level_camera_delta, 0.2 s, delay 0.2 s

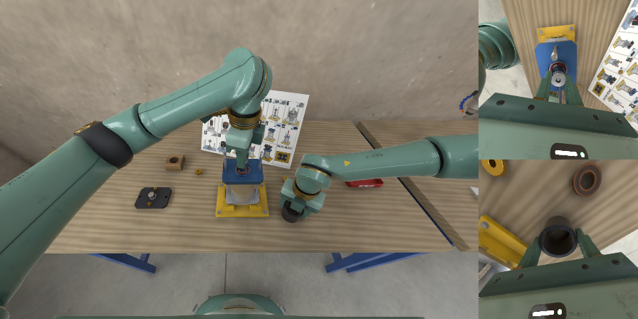R 180 509 233, 0 100 0, 87 0 -50, 65. L 10 320 289, 0 100 0, 31 0 95, 25. Base. Head 0 48. Camera 546, 0 74 67, 100 0 0

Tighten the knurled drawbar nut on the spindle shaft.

R500500500500500500490 L500502500500485500515 B500500500
